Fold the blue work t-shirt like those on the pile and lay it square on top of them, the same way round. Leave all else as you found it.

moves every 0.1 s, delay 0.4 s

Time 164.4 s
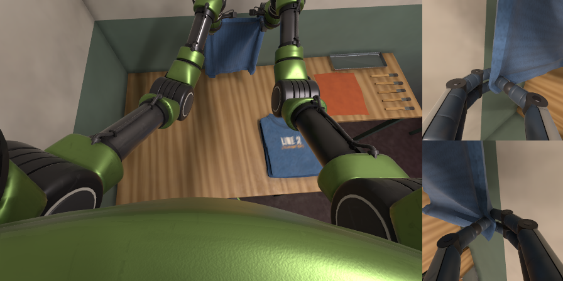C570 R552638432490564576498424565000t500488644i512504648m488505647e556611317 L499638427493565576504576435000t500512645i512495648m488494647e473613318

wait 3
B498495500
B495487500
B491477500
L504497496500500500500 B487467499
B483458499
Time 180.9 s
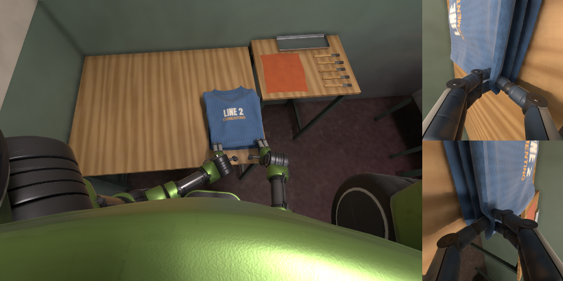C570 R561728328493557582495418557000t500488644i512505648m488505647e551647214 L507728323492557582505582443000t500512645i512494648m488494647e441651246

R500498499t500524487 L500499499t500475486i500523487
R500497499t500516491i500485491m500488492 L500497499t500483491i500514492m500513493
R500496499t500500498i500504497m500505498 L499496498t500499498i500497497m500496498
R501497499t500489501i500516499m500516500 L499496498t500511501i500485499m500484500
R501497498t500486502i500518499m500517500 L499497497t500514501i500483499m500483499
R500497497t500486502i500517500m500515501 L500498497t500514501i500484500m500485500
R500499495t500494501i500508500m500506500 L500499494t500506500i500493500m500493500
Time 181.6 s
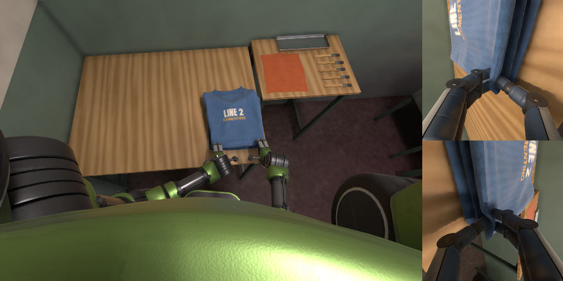C570 R561727327493557582495418557001t500489644i512506647m488507646e551647213 L507727323493558581505582443002t500511644i512492647m488493647e440651246

R500500492t500499500i500502500 L501499492t500502500i500499500m500499500
R500500489t500502500i500499500m500499500 L500500488
R500500487 L500500486
R500500485i500499500 L500500484
R500500484 L501500484t500499500
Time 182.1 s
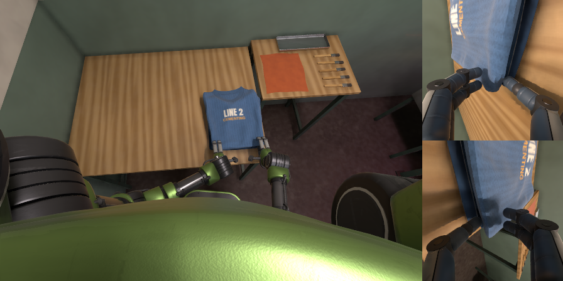C570 R561727326493558581494418557033t500474646i512525646m488524647e551647212 L507726321493558581505582443033t500526645i512476646m488476646e439651245

R500498484 L501498484
R501495485 L501496485
R501492486 L501492487
R501489489 L501490488
R500489491 L500490489
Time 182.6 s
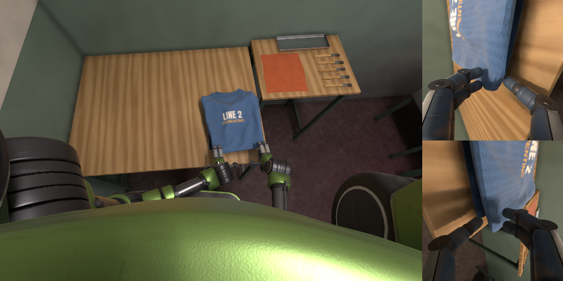C570 R561726319493558581494418557030t500476646i512523646m488523647e549645207 L507726314492558581505582443031t500525645i512477646m488477646e437651245

R500490493 L500490491
R500493495 Lt500499500
hold
L500499499t500499501
hold
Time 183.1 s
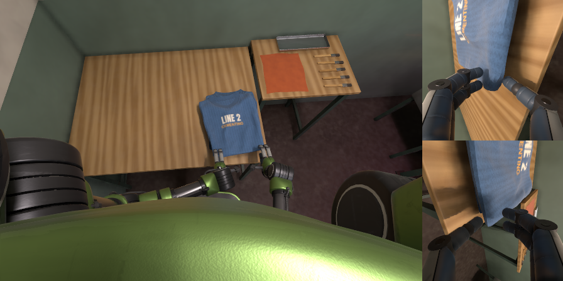C570 R562722315493558581494418557030t500476646i512523646m488523647e547643202 L508723309493558581505582443031t500525645i512477646m488477646e434651245

hold
hold
R500500499
L500500500t500500499
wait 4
R500503500t500494500i500506500m500506500 L500501499t500507499i500494500m500494500
R499506501 L500502499t500508499
R500508502 L501503500t500508500
R500509502 L500503500t500505500
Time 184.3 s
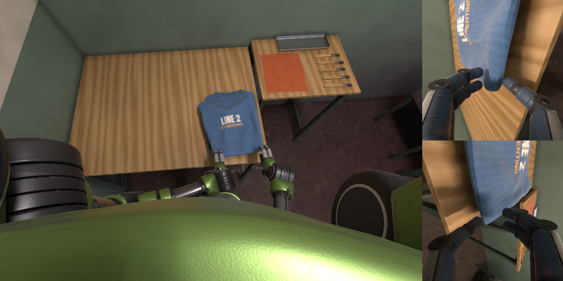C570 R562722314493558582494418557030t500476646i512523646m488523647e546642201 L508722309493558581505582443030t500524645i512477646m488477646e434651245

R500509502 L500503500
R499508503 L500503500
R499506505 L500503501
R499504507 L500502502t500499500
R500502508 L499501503t500499501
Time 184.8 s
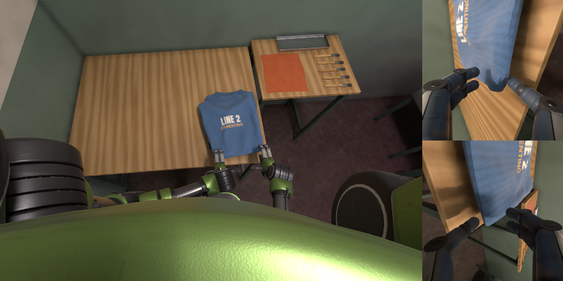C570 R562725315493558582494418557042t500470646i512529646m488529647e547643203 L508723309493558581505582443044t500533645i512471646m488471646e434651245

R500502508 L499501504t500498501
R499502507 L499501504t500498500
R499501506 L500500503t500498500
R499500504 L500500502
Lt500499500
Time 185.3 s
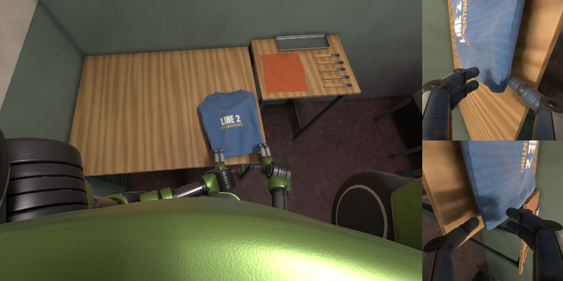C570 R562727318493557582495418557042t500470646i512529646m488529647e548645206 L508724310493558581505582443045t500533645i512471646m488471646e435651245

hold
hold
hold
hold
R500500500
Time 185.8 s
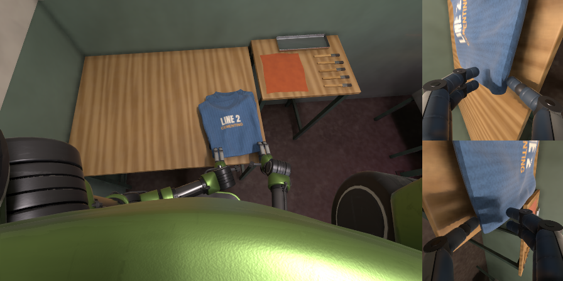C570 R561728320493558582494418557042t500470646i512529646m488529647e549645208 L508724311493558581505582443043t500531646i512471646m488471646e436651245

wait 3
R500500501t500505500i500495500m500495500 L500500501t500495500i500505500m500504500
R500500502 L500500503
R500500503t500505500i500495500m500495500 L499500504t500495500m500504500
R499499504t500505500i500495500m500495500 L499501505t500495500i500505500m500504500
R499499504t500505500i500495500m500495500 L499501504t500495500i500505500m500504500
R499500503t500505500i500495500m500495500 L500501503t500495500m500504500
R500500502t500505500i500495500m500495500 L500500502t500495500i500505500m500504500
Rt500505500i500495500m500495500 Lt500495500i500505500m500504500
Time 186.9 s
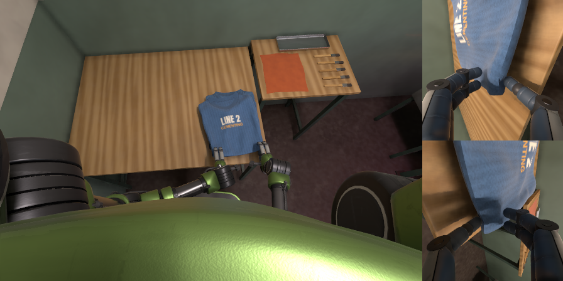C570 R561728321493558581494418557031t500476646i512524646m488523647e549646209 L508725313493558581505582443032t500525646i512476646m488475646e436651245

Rt500505500i500495500m500495500 Lt500495500m500504500
Rt500505500i500495500m500495500 Lt500495500i500505500m500504500
Rt500505500i500495500m500495500 Lt500495500i500505500m500504500
Rt500506500i500495500m500495500 Lt500494500i500505500m500504500
Rt500506500i500495500m500494500 Lt500494500i500505500m500504500
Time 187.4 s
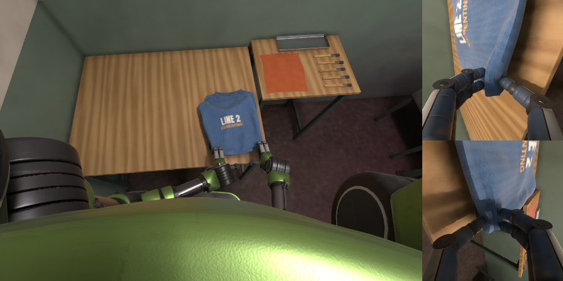C570 R561728322493558581494418557016t500483646i512516646m488516647e550646209 L508725314493558581505582443018t500517646i512483646m488481646e437651245

Rt500506500i500495500m500494500 Lt500494500i500505500m500504500
Rt500506500i500495500m500494500 Lt500493499i500506500m500505500
Rt500507499i500494499m500493499 Lt500493499i500506500m500505500
Rt500503498i500493499m500492498 Lt500497499i500507499m500506500
Rt500502498i500492499m500491498 Li500508498m500507499
